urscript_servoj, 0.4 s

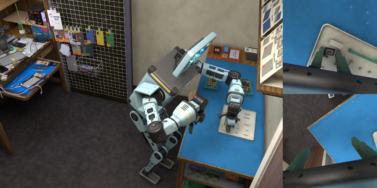R joints 130 51 -77 124 -71 104 -104, 389 -212 1057, 0 0 -100, 0 100 0, 110. L joints 110 23 -88 93 83 -89 99, 513 75 870, 0 0 -100, -48 88 0, 31. Torso joints 396. Base. Camera 850 -1358 2329, -47 60 -65, 79 61 0
servoj([2.2629, 0.8940, -1.3475, 2.1680, -1.2367, 1.8092, -1.8125]) # right
rq_move(0) # right
servoj([1.9188, 0.4027, -1.5394, 1.6302, 1.4444, -1.5528, 1.7302]) # left
rq_move(183) # left
set_torso([0.396])
set_base([0.000, 0.000, 0.0000])

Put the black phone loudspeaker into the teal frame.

rq_move(203) # left
set_base([0.000, 0.000, 0.0001])
